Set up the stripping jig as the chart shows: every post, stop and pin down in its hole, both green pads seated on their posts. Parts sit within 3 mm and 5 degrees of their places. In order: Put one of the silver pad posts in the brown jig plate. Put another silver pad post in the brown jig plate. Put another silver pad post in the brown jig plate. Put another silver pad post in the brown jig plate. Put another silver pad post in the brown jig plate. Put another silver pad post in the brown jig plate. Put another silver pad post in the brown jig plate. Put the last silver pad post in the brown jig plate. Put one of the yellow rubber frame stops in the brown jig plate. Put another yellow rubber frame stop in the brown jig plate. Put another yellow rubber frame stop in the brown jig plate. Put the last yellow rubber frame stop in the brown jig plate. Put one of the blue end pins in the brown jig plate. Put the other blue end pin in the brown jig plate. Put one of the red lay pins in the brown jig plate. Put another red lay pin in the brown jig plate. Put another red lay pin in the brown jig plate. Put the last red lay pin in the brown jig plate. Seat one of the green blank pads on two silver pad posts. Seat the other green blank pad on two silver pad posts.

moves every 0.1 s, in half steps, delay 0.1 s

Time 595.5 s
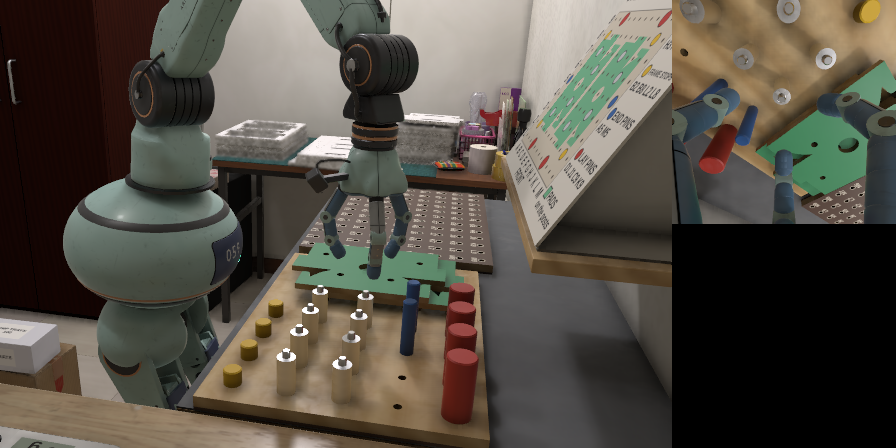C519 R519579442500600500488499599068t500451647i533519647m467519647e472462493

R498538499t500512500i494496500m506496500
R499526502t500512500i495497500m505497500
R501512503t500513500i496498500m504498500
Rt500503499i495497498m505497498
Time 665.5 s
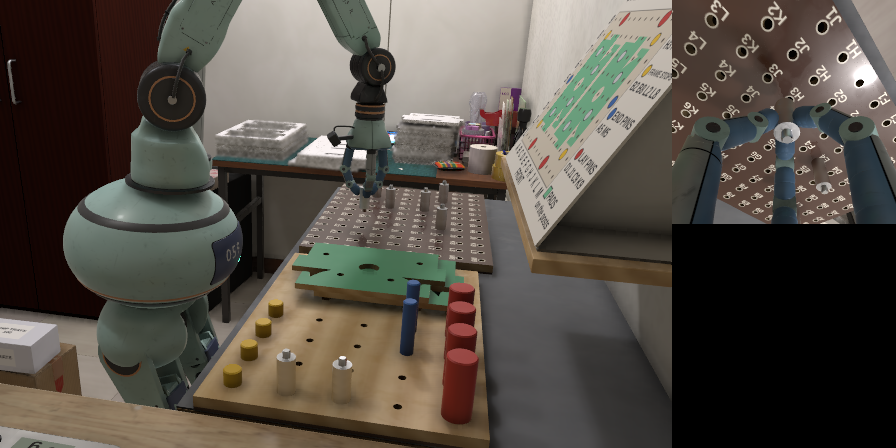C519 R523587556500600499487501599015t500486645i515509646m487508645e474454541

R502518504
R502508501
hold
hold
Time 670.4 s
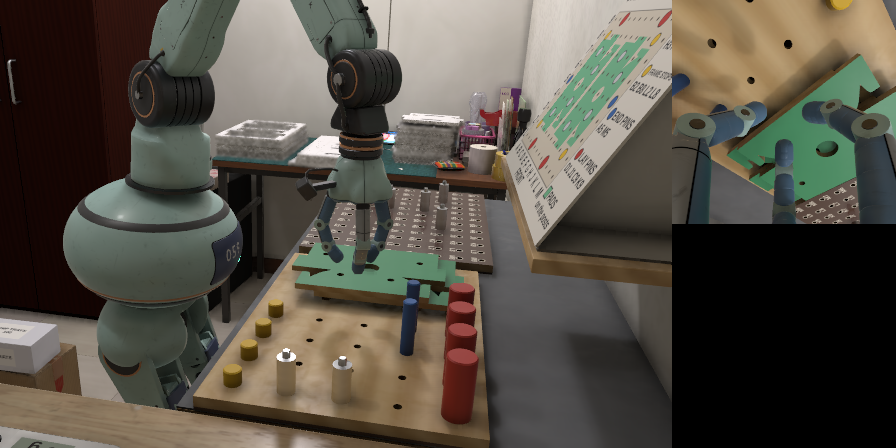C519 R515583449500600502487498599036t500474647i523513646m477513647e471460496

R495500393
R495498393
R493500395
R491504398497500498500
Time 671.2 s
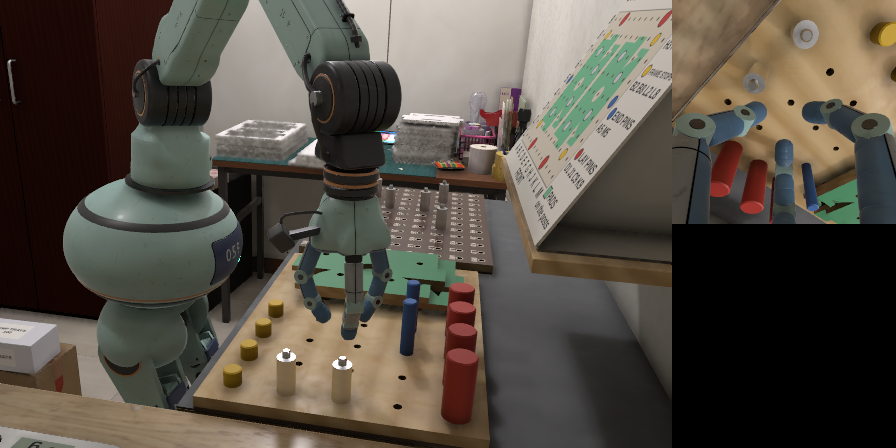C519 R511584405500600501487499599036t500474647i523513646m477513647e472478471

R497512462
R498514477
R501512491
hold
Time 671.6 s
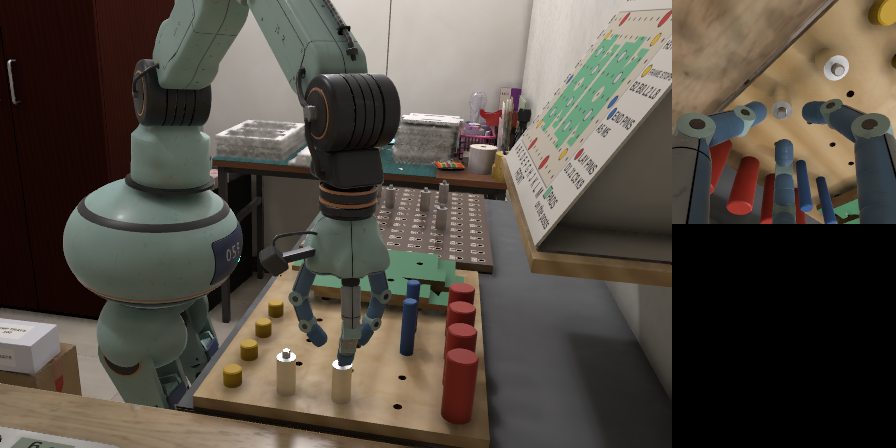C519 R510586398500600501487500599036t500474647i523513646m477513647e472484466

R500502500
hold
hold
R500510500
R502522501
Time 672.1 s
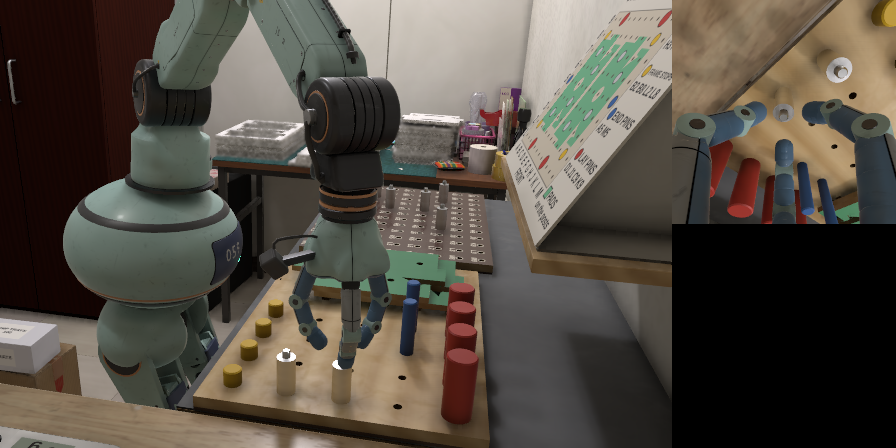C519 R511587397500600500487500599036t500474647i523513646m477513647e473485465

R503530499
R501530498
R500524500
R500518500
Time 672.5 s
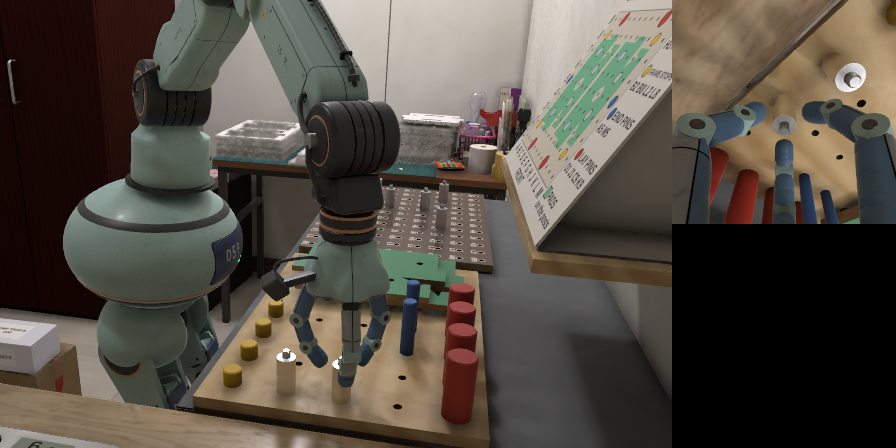C519 R511593397500600500487500599036t500474647i523513646m477513647e474488464

R500508500
hold
hold
Rt500506500i497498501m505497500
hold
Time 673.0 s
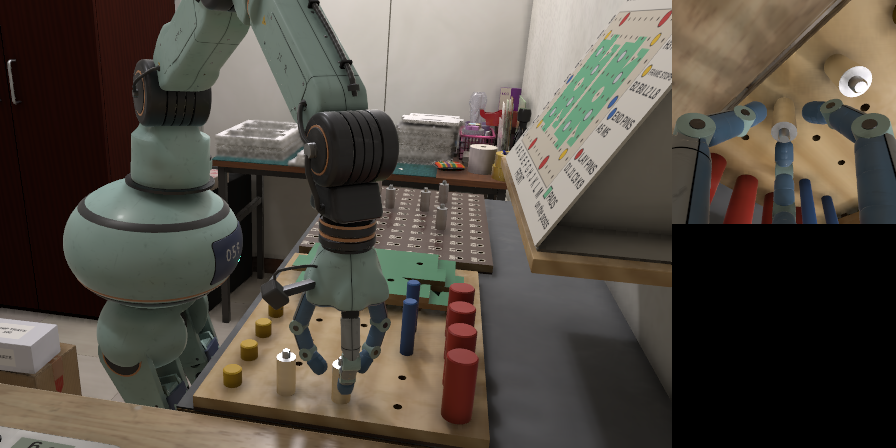C519 R511595397500600500487500599036t500474647i523513646m477513647e474489463

Rt500506500i496498501m505497500
Rt500506500i495497500m505497500
Rt500506500i494497500m505497500
Rt500506500i494497500m505497500
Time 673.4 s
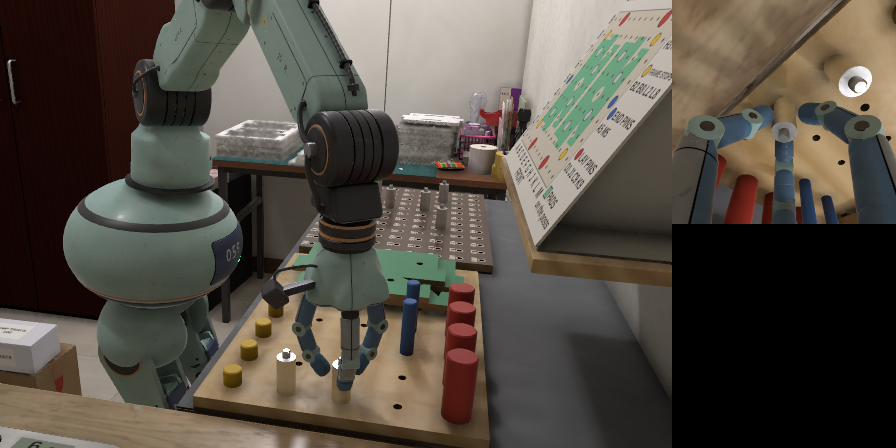C519 R511595397500600500487500599024t500482647i519511647m483510647e474488463

Rt500501499i494497499m501499499
Rt500507496i491495495m509495495
Rt500519489i478487485m523487485
Rt500523487i474484481m528484481
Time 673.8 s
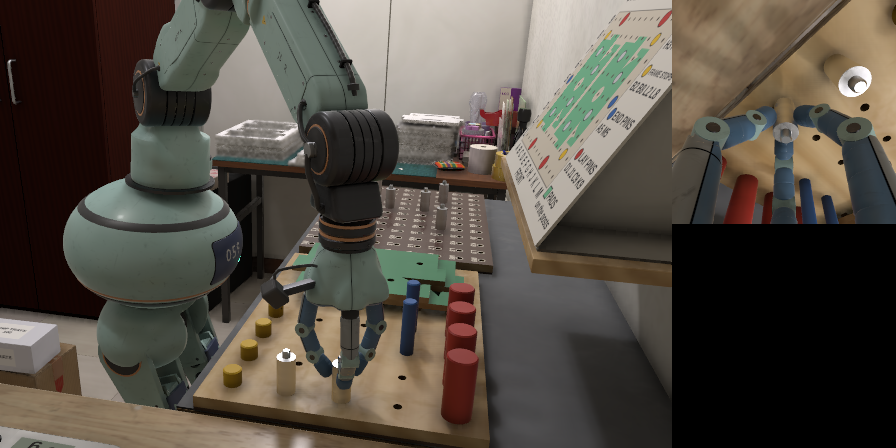C519 R511595397500600500487500599018t500484647i515509647m485509647e474488463

hold
R499500502
R501498503
R502494501i474484481m527485481
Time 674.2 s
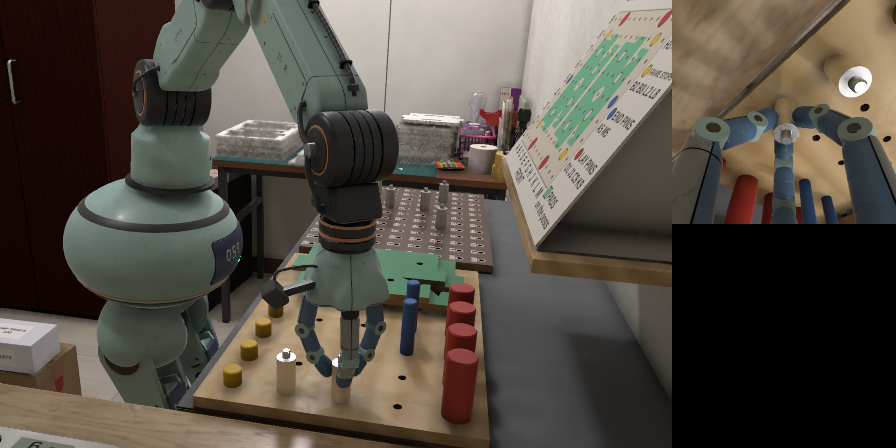C519 R511595398500600500487500599015t500486646i514509646m486508646e474488463

R500490500
R500486500t500523487i473484480m528484480
R501478503t500523486i472483479m528484479
R503464509t500524486i471483478m529483478
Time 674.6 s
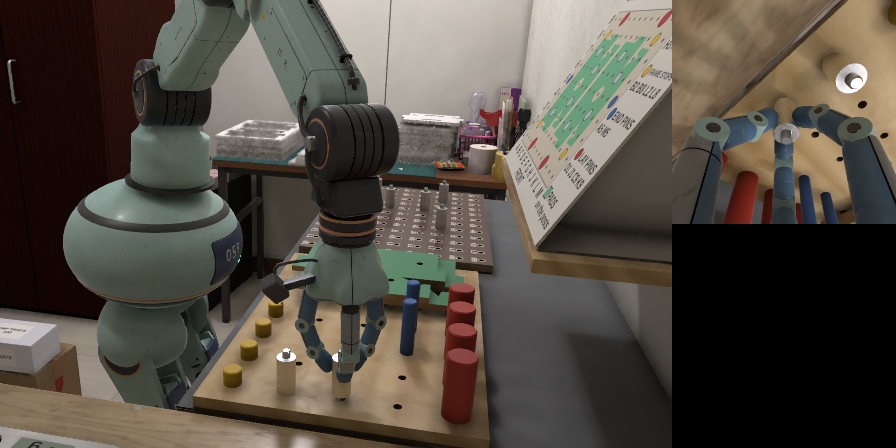C519 R511593398500600500487500599015t500486646i514509646m486508646e474487464

R507458529i471482477m530483477
R515460556t500525485i470482477
R523470580i470482476m531482476
R528482595t500527482i467480472m534481472
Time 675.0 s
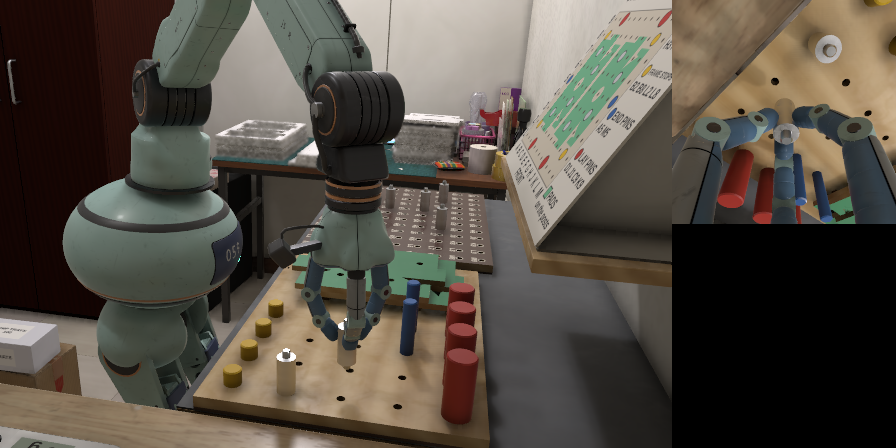C519 R513585404501600500487500599015t500486646i514509646m486508646e473480470

R528490603t500528481i466479470m535480470
R530496607
R530500607
R527500607
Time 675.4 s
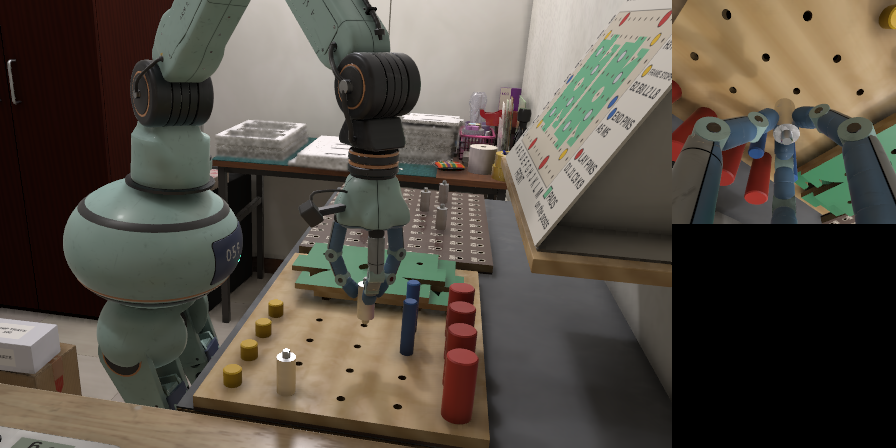C519 R519582426501600499487501599015t500486646i514509646m486508646e475470483

R525500606
R528500605
R532498608502500501500
R533498606
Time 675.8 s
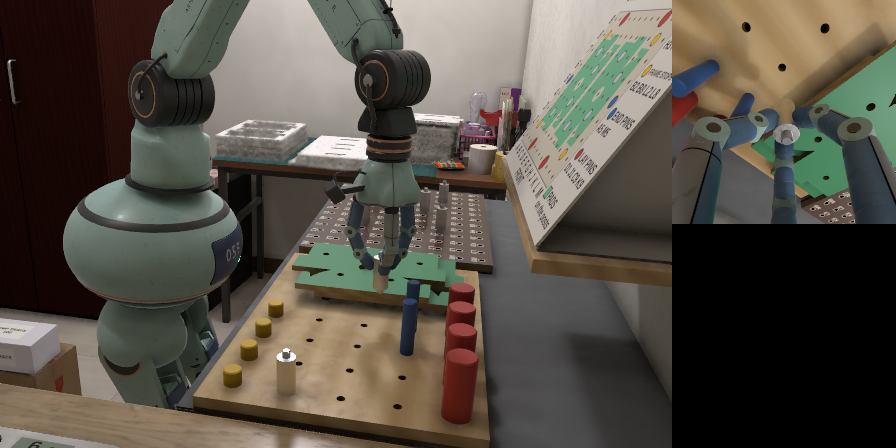C519 R525582450501600499487501599015t500486646i514509646m486508646e476463495

R530498607
R525498606
R525498606
R530500607
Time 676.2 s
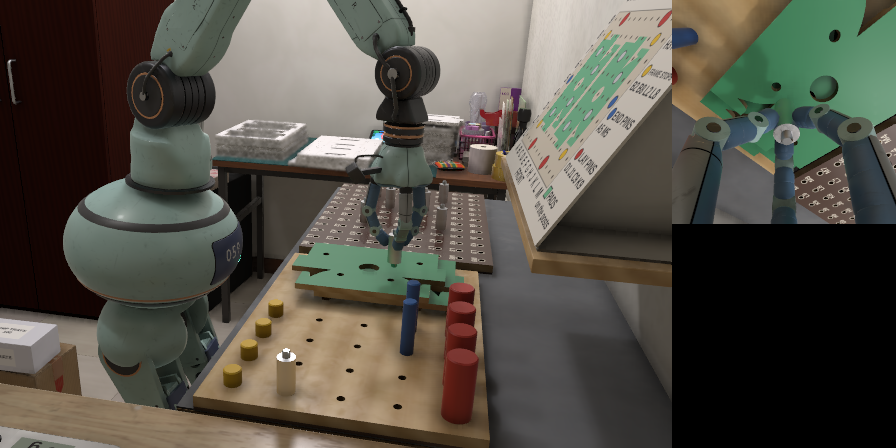C519 R532582473500600499487501599015t500486646i514509646m486508646e478460506

R532500608
R532498603
R532498603
R530500602
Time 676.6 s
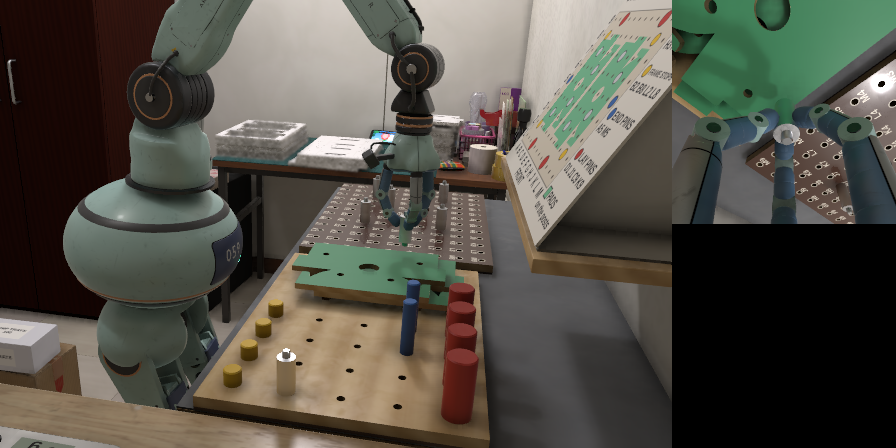C519 R539582497500600499487501599015t500486646i514509646m486508646e479458516

R530502599
R528504598
R526510587
R522518572
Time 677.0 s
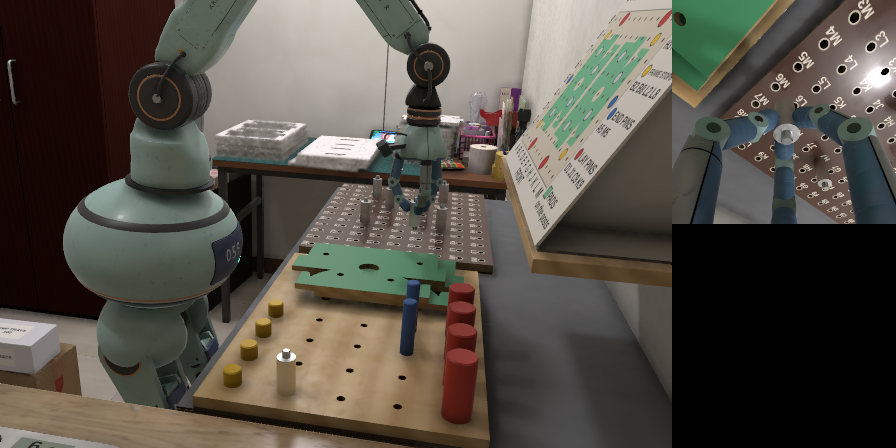C519 R545582519500600499487501599015t500486646i514509646m486508646e483459525

R517526554
R511530538
R506528523
R503522509
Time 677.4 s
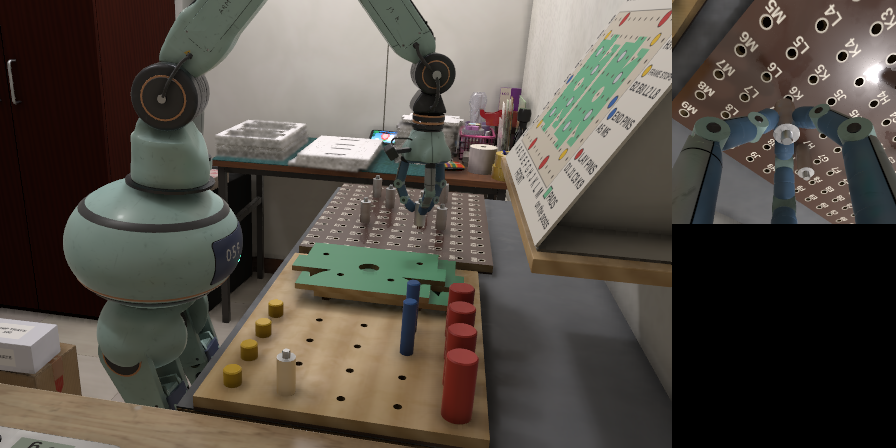C519 R549587532500600500487500599015t500486646i514509646m486508646e488463531

R500514500
R498506499
Rt500527482
hold
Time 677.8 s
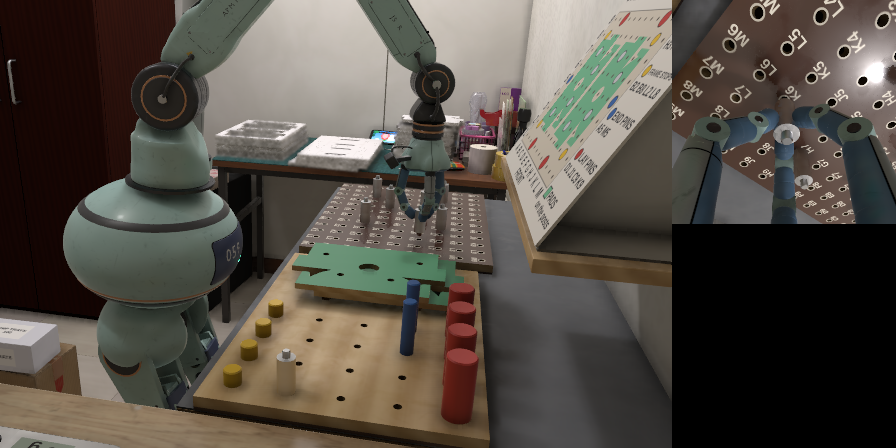C519 R549591533500600500487500599015t500486646i514509646m486508646e490464531

hold
R499504497503500499500
R501508496504500501500
R502510497504500501500
R500508500
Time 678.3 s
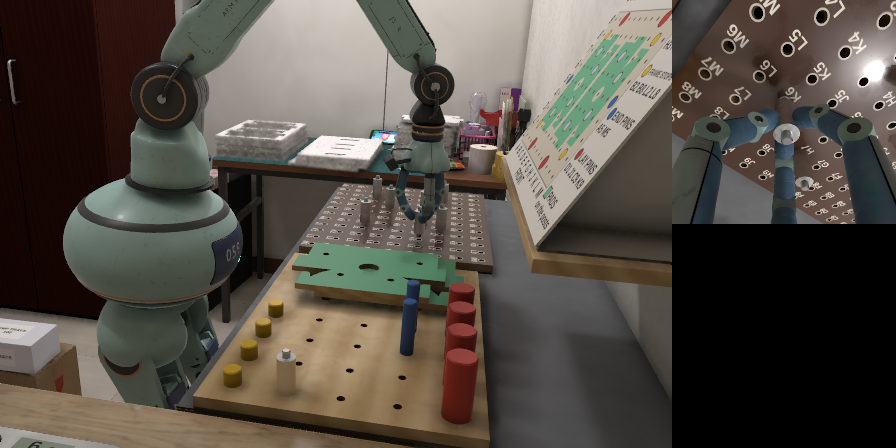C519 R549592533500600502487498599015t500486646i514509646m486508646e491465530

R500508500
R500510500
R500512500
R500512500
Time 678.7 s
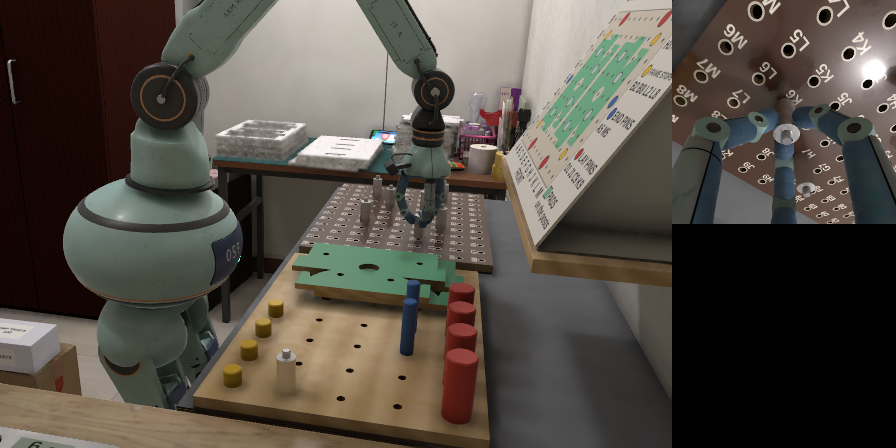C519 R549594533500600503487497599015t500486646i514509646m486508646e492466530

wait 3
Rt500514493i480488488m520489488
Rt500500501i499500500m501500500
Rt500498500i502501500m498501500
R500504500t500496500i503502500m497502500
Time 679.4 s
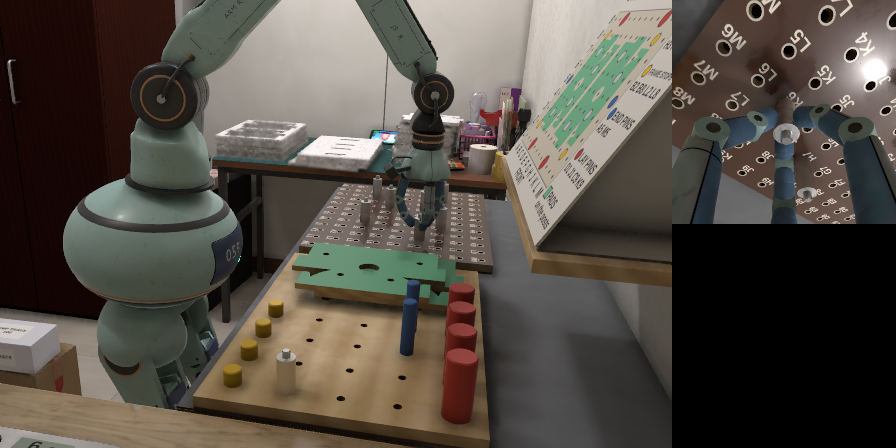C519 R549595533500600503487497599017t500485647i515509647m485509647e493467530

Rt500491499i507504499m493504499
Rt500489500i508504500m492504500
Rt500493500i505502500m495503500
hold
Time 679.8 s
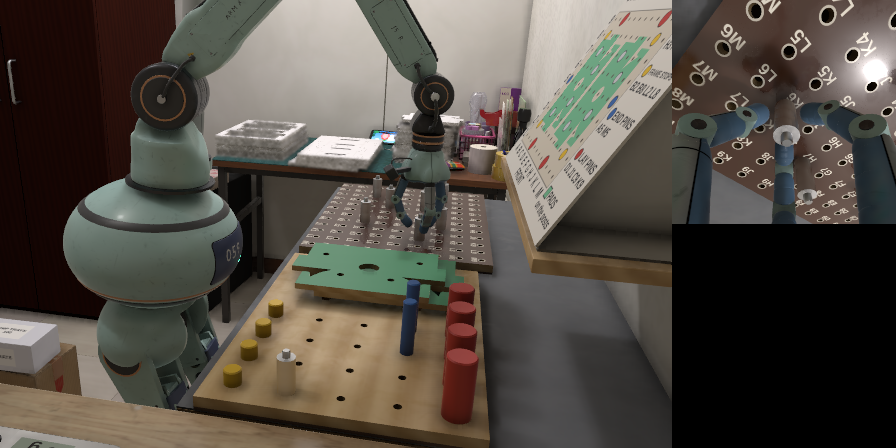C519 R549595533500600503487497599034t500475646i522513646m478512646e493467530

hold
Ri499500500
R500492500
R500476500
R494460487
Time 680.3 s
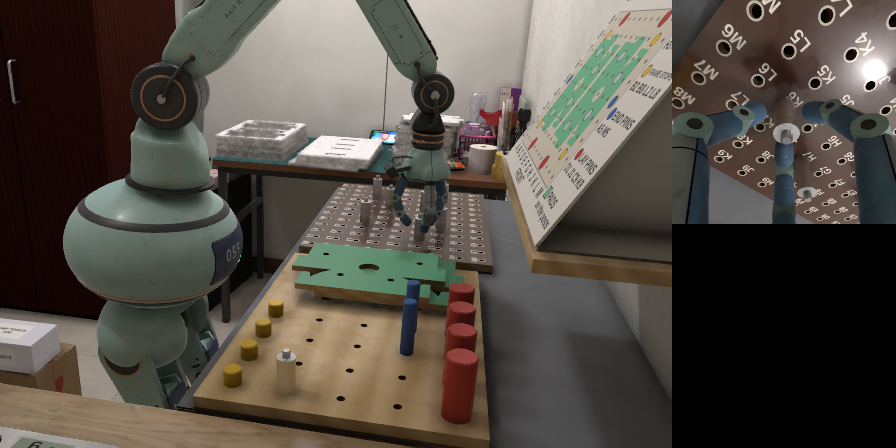C519 R549594533500600503487497599036t500474646i522513646m478513646e492466530

R484450463
R473454436
R465468412
R462484402
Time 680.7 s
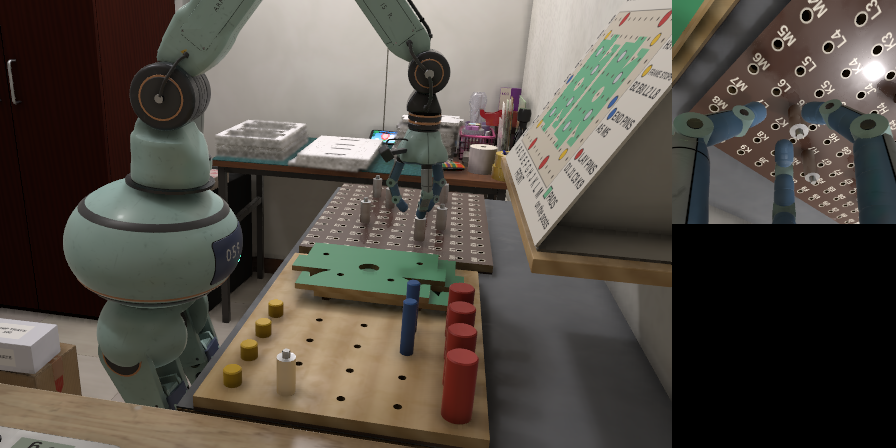C519 R545584522500600503487497599036t500474646i522513646m478513646e485461527

R461494400
R460498401
R460498398497500501500
R461500400
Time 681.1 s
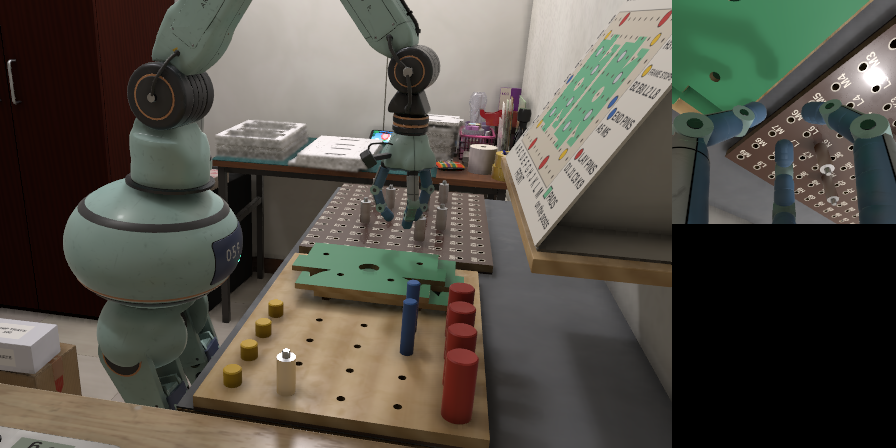C519 R536583500500600503487497599036t500474646i522513646m478513646e479458518

R460504401
R459504403
R457502402497500501500
R457500402
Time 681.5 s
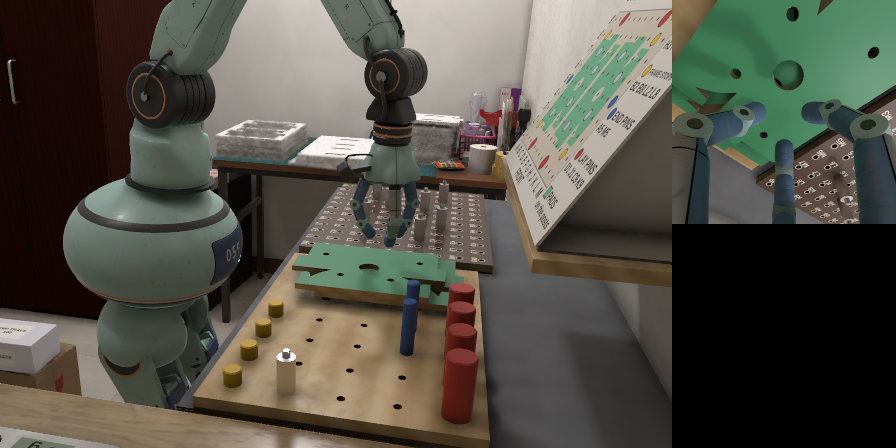C519 R527583478500600503487497599036t500474646i522513646m478513646e476458509

R458500400
R458500397497500501500
R460500398
R458498397
